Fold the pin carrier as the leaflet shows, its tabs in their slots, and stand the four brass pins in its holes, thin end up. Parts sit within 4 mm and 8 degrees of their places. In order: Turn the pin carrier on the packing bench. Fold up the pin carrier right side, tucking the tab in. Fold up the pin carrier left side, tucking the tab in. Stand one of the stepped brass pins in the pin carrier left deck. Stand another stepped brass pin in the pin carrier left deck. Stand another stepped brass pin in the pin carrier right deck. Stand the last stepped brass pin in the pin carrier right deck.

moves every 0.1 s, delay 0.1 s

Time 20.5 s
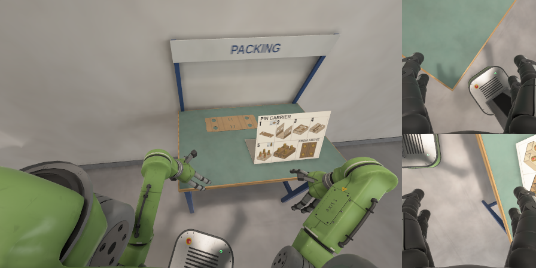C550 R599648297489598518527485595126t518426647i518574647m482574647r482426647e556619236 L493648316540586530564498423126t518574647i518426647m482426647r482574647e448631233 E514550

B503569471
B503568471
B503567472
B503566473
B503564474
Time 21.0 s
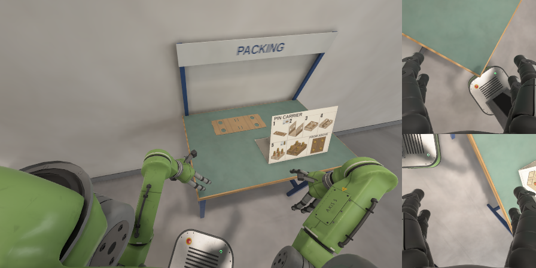C550 R599648297489598518527485595126t518426647i518574647m482574647r482426647e557619236 L493648316540586530564497423126t518574647i518426647m482426647r482574647e448631233 E514550

B502562474
B502560475
B502557477
B502553479
B502549480
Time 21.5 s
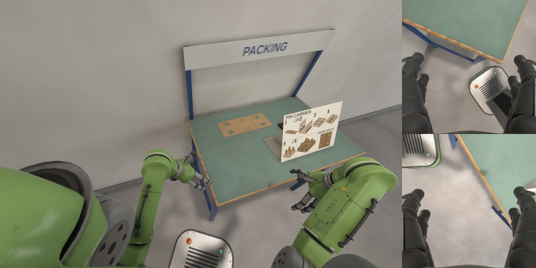C550 R599648297490598518527485595126t518426647i518574647m482574647r482426647e557619235 L493648316540586530564497423126t518574647i518426647m482426647r482574647e449631232 E514550

B502545481
B502541483
B501536485
B501531487
L501499499 B501526489
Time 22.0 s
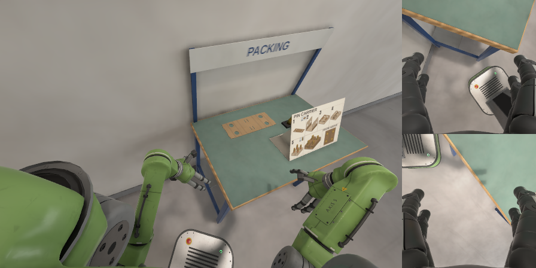C550 R599648297490598518527485595126t518426647i518574647m482574647r482426647e557619235 L493648316540586530564497423126t518574647i518426647m482426647r482574647e449631232 E514550

B500521491
B500516494
B500510496
B501504498
B503505494
